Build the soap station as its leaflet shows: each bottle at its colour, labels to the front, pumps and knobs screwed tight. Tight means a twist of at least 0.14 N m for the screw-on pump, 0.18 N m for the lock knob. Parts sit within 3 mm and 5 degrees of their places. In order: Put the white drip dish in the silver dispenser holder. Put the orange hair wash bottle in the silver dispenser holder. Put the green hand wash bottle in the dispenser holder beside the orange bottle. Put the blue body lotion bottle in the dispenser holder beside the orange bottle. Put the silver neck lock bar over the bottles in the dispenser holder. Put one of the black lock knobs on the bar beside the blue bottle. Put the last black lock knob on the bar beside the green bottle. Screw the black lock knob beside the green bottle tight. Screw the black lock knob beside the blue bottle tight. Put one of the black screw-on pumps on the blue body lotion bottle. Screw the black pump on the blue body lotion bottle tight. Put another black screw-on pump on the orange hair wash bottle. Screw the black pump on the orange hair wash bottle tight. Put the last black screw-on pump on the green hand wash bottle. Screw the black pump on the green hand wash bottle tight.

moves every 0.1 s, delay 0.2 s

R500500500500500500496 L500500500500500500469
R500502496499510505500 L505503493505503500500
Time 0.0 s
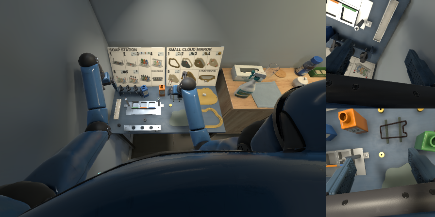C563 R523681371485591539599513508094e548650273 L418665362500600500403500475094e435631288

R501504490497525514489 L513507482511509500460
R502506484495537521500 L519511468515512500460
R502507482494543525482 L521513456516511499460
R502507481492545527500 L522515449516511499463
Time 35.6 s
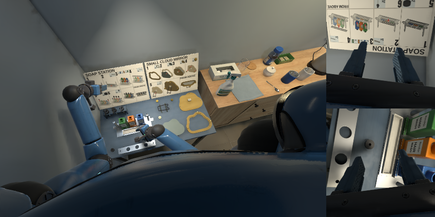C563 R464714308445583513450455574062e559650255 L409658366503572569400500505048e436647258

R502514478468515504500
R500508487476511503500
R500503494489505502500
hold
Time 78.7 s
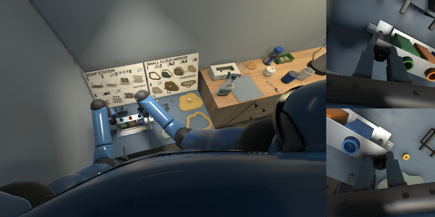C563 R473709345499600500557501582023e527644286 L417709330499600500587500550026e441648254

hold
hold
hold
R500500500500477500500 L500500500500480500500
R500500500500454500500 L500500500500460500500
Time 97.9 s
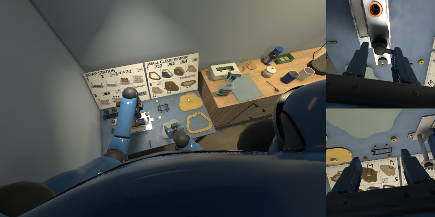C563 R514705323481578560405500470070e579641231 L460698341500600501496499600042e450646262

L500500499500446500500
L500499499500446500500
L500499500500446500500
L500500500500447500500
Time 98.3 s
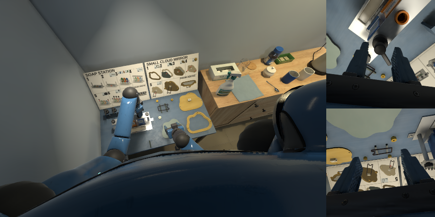C563 R514705323481578560405500470070e579641231 L460698341500600500431500572042e450646262

L500500500500446500500
L500500500500446500500
L500500500500446500500
L500500500500446500500
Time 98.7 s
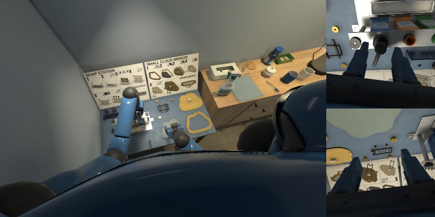C563 R514705323481578560405500470070e579641231 L460698341500600500401500487042e450646262

L500500500500446500500
L500499500500447500500
L500499500501447500500
L500500500501446500500
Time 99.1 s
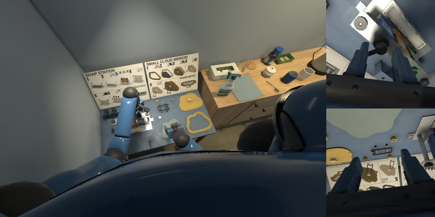C563 R514705323481578560405500470070e579641231 L460698341500600500442500419042e450646262

L500500499500446499500
L500500500500446499500
L500500500500446500500
L500500500500447500500
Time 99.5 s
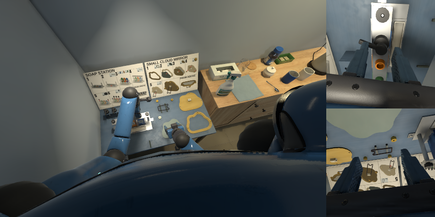C563 R514705323481578560405500470070e579641231 L460698341500600500520500402042e450646262

L500501500500448500500
L500510500500458500500
L500519500500470500500
L500522499500482500500
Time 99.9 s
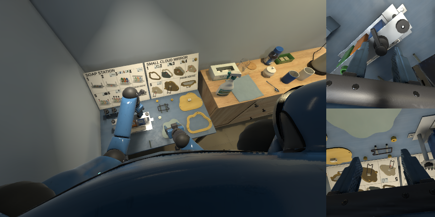C563 R514705323481578560405500470070e579641231 L460699342500600500584500446042e450646262

L500519500500491500478
L500512500
L500505500501499500500
hold
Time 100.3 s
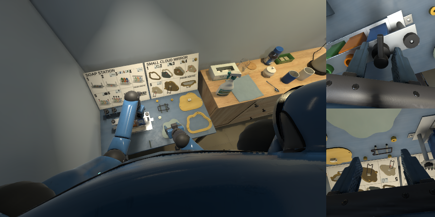C563 R514705323481578560405500470070e579641231 L460707341500600500595500468042e450646262

L500500500
hold
hold
hold
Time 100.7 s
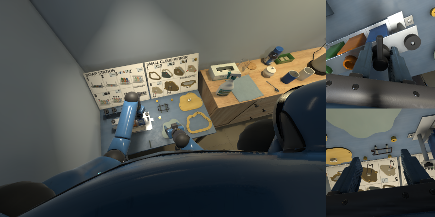C563 R514705323481578560405500470070e579641231 L460708341500600501595500468031e450646262

hold
L500500500500523500500
L500500500500546500500
L500500500500553500500
L500500500500554500500
L500500500500555500500
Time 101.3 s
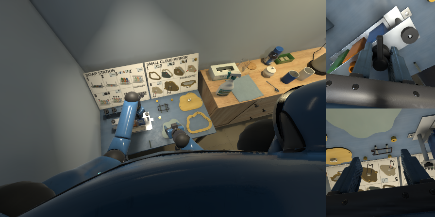C563 R514705323481578560405500470070e579641231 L460708341500600500578500438030e450646262

L500500500500555500500
L499500500500555501500
L499500500501554501500
L499500501501554500500
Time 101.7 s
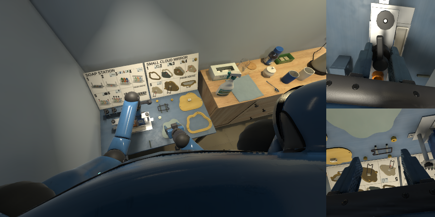C563 R514705323481578560405500470070e579641231 L460708341501600500506500400030e450646262

L500500501500555500500
L500500501500555501500
L500500501500554500500
L500500501500554500500
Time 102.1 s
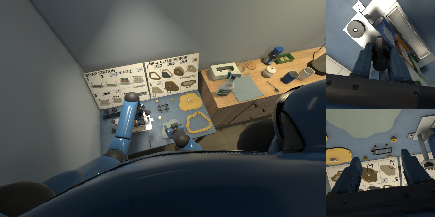C563 R514705323481578560405500470070e579641231 L460708341500600500430500428030e450646262

L500500501501555500500
L500500501501555500500
L500500501500554501500
L500500501500554501500
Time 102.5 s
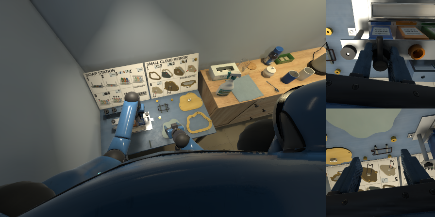C563 R514705323481578560405500470070e579641231 L460708341501600500400501503030e450646262

L500500501501555501500
L500500501501555500500
L500500501501554500500
L500500501501554500500
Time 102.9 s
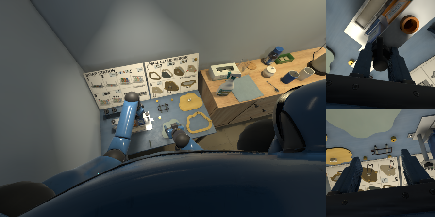C563 R514705323481578560405500470070e579641231 L460709341500600500435501576030e450646262

L500500501501555500500
L500500501501555500500
L500500500501554501500
L500500500501554500500
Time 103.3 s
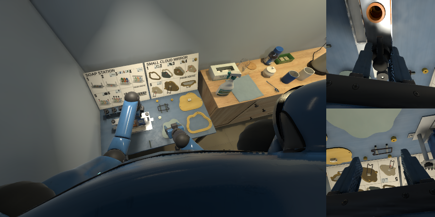C563 R514705323481578560405500470070e579641231 L460709341501600500513500599030e450646262

L500500500501555500500
L500500500501555500500
L500500500500551500514
L500500500500532500512
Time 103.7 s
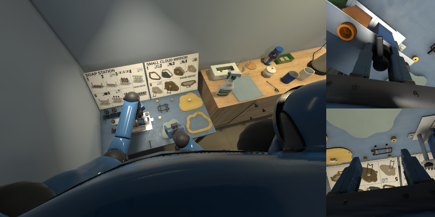C563 R514705323481578560405500470070e579641231 L460709341500600500576500565030e450646262

L500500500500512500500
L500500500
hold
hold
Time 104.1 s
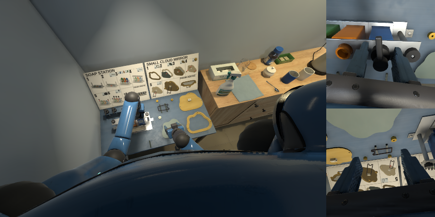C563 R514705323481578560405500470070e579641231 L460709341500600500600500510042e450646262

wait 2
L500493500500498500500
L500485500500493500500
L500479500500485500500
L500477499500476500500
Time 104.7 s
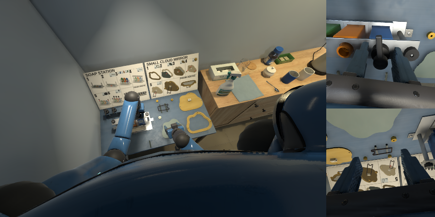C563 R514705323481578560405500470070e579641231 L460707341500600500599500512042e450646262

L500483500500463500500
L500492500500451500500
L500497500500446500500
L500499500500445500500
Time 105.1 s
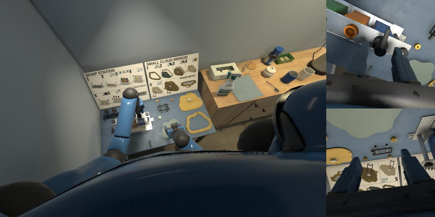C563 R514705323481578560405500470070e579641231 L460699341500600500588500547042e450646262

L500500500500445500500
L500500500500445500500
L500500500500445500500
L500500500500446500500
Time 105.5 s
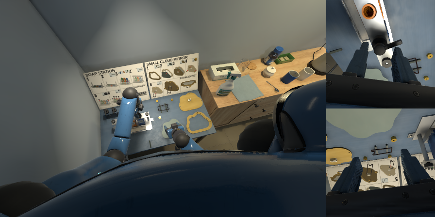C563 R514705323481578560405500470070e579641231 L460698341500600500514500599042e450646262

L500500500500446500500
L500499500500445499500
L500499500500445499500
L500500500500445500500
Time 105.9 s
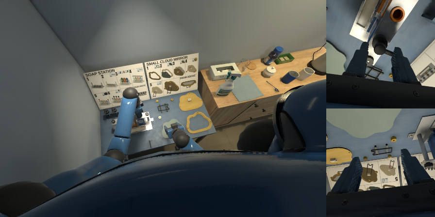C563 R514705323481578560405500470070e579641231 L460698341500600500436500577042e450646262

L500500500500445500500
L500501500500447500500
L500510499500458500500
L500520500500470500500
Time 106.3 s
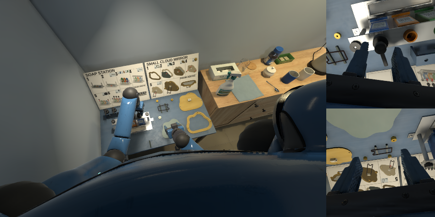C563 R514705323481578560405500470070e579641231 L460698342500600501400500503042e450646262

L500522499500482499500
L500519500500491499477
L500512500500496500500
L500505500
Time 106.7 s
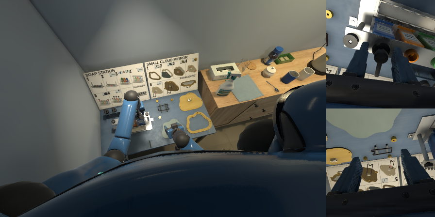C563 R514705323481578560405500470070e579641231 L460706341500600500407500464042e450646262

hold
L500500500500500500500
L500500500
hold
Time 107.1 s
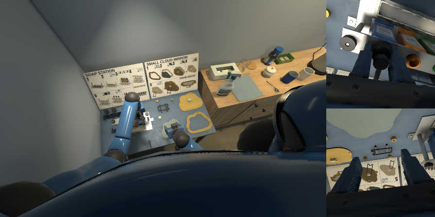C563 R514705323481578560405500470070e579641231 L460709341500600500408500462031e450646262

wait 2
L500500500500523500500
L500500500500545500500
L500500500500552500500
L500500500500553500500
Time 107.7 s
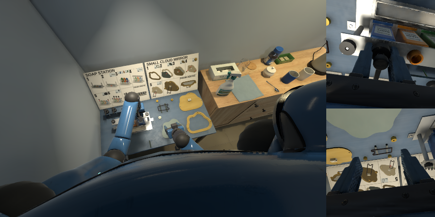C563 R514705323481578560405500470070e579641231 L460709341500600500403500475031e450646262

L500500500500554501500
L500500500500553501500
L499500500500553500500
L499500500500553500500
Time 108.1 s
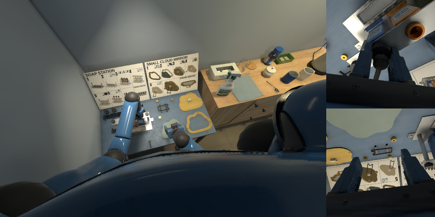C563 R514705323481578560405500470070e579641231 L460709341500600500421500561031e450646262

L499500500501553501500
L499500500501554501500
L499500501501553500500
L499500501501553500500
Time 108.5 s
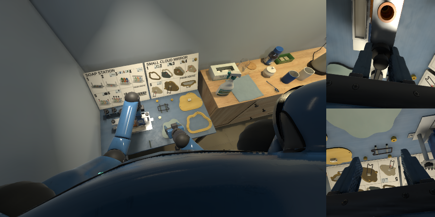C563 R514705323481578560405500470070e579641231 L460709341500600500490500599031e450646262

L500500501501553501500
L500500502501553501500
L499500502500548500500
L499500501500541500500
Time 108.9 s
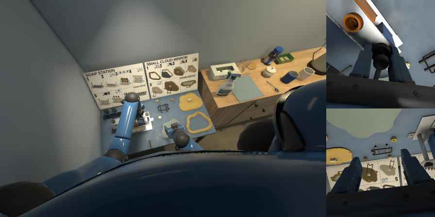C563 R514705323481578560405500470070e579641231 L460709341500600500566500576031e450646262

L500500501501534500500
L500500501501527500500
L500500501500516500500
L500500501
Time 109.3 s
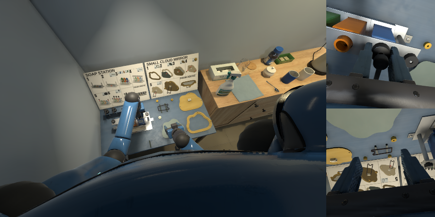C563 R514705323481578560405500470070e579641231 L460709341500600500595500532031e450646262

hold
hold
L500500500500501500514
L500500500500501500512
hold
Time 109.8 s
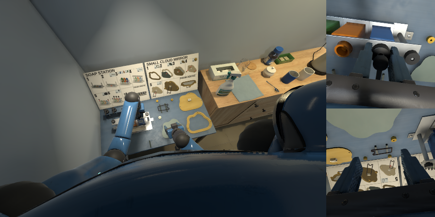C563 R514705323481578560405500470070e579641231 L460709341500600500598500518031e450646262

hold
hold
hold
L500493500
L500480500
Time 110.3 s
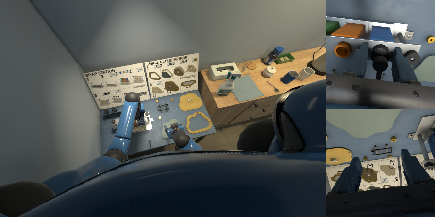C563 R514705323481578560405500470070e579641231 L460709341500600500598500518043e450646262

L500473500500497500500
L500474500500493500500
L498481500500482500500
L495489502500466500500
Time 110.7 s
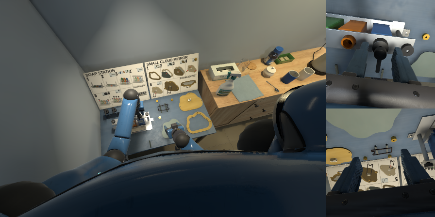C563 R514705323481578560405500470070e579641231 L460701341500600500598500521043e450646262

L490495504500455500504
L483497507500451500500
L476499509500449500500
L470501511500449500500
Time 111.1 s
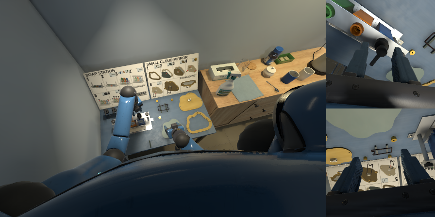C563 R514705323481578560405500470070e579641231 L458696342500600501579500561043e450646263

L467504512500449500500
L467507512500449500500
L468508512500450500500
L469510510500450500500
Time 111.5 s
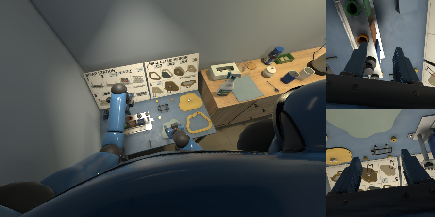C563 R514705323481578560405500470070e579641231 L443697347500600500503500600047e446644267

L468510510500449500500
L468510509500449500500
L468509509500449500500
L467508509500449501500
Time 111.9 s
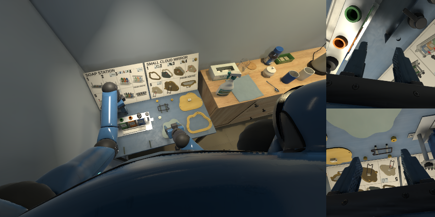C563 R514705323481578560405500470070e579641231 L429702352501600500432501573047e441642272

L469506508500449501500
L473505507500449500500
L480504505500452500500
L488503503500459501500
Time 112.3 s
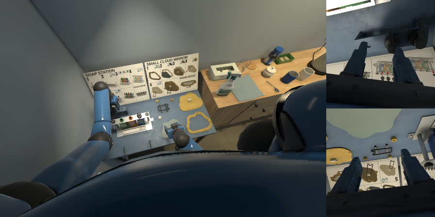C563 R514705323481578560405500470070e579641231 L417705355500600500401500513047e436638278

L494502501501472501500
L498501500501488500500
hold
L501500500500500500500
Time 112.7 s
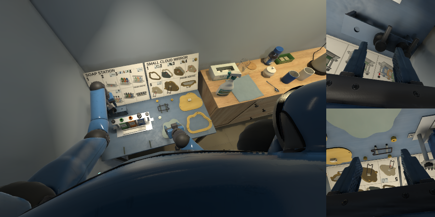C563 R514705323481578560405500470070e579641231 L410707357500600500412500452047e433636281

hold
hold
L500516499500500500496
L500530499500500500495
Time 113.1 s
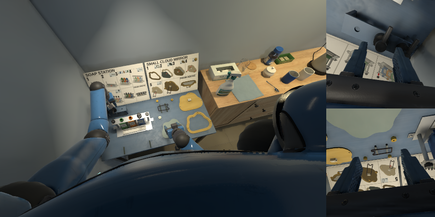C563 R514705323481578560405500470070e579641231 L410707357500600500412500452047e433636281

L500529500
L500519501500500500505
L501510500
hold
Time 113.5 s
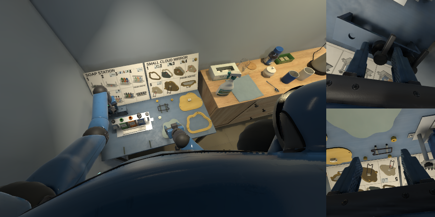C563 R514705323481578560405500470070e579641231 L410718357500600500412500452042e432634284

hold
L500499499500500500478
hold
hold
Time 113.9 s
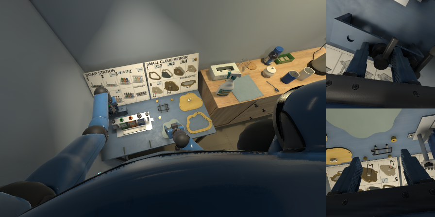C563 R514705323481578560405500470070e579641231 L411719357500600500412500452035e432633285

hold
L500500500
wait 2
L500490500
L500479500
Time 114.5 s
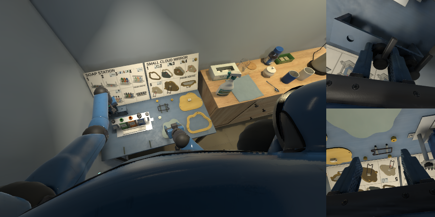C563 R514705323481578560405500470070e579641231 L410719357500600500412500452030e432633285

L500472500
L500470499
L501472499
L504476497
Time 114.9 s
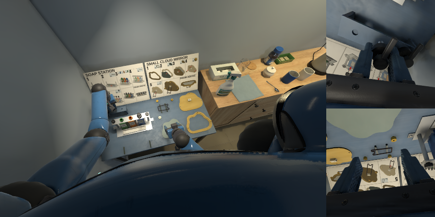C563 R514705323481578560405500470070e579641231 L410710357500600500412500452030e433635282

L515477492
L526477485
L537475478
L546474474
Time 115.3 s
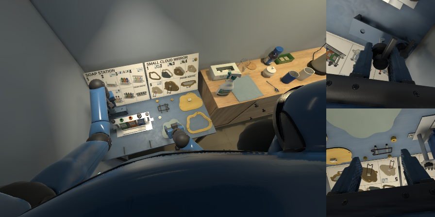C563 R514705323481578560405500470070e579641231 L415699354500600500412500452030e435638278

L550479471
L549487471
L539495477
L527501484
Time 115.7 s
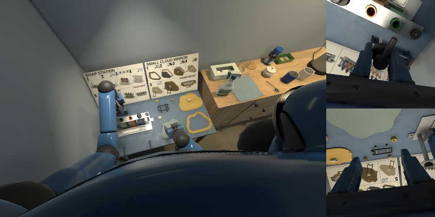C563 R514705323481578560405500470070e579641231 L435689343500600501412500452030e442644266

L514503492
hold
L500500500500499500500
hold
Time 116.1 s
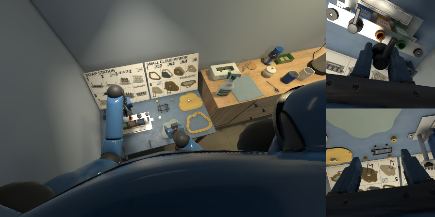C563 R514705323481578560405500470070e579641231 L445688337500600500412500452030e446647259

L500500499500500500500
L500501500
L500508500
L500516500500499500500
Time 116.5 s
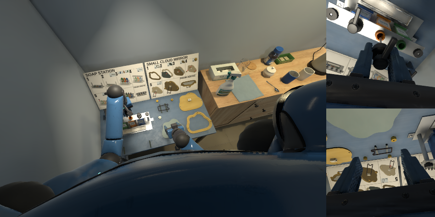C563 R514705323481578560405500470070e579641231 L445689337500600500413500451030e446647259

L500522500
L500524500
L500523500
L500520499
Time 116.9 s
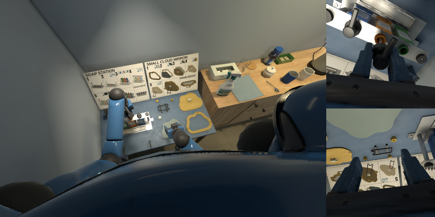C563 R514705323481578560405500470070e579641231 L445696337500600500413500450030e446647258

L500515499
L500511500
L500507500
L500504500
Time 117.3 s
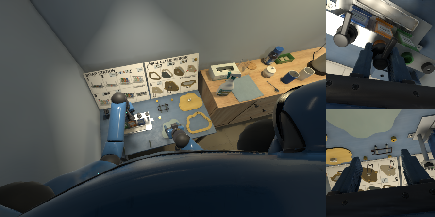C563 R514705323481578560405500470070e579641231 L445704337500600500413500450030e446648257

L500503500
L500502500
hold
hold
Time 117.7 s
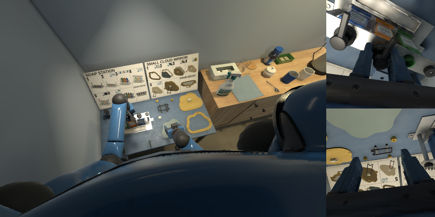C563 R514705323481578560405500470070e579641231 L445706337500600500413500450030e446648257

L500501500
L500502499500501500500
L500501499500506500500
L500500500500513500500
L500501500500530500500
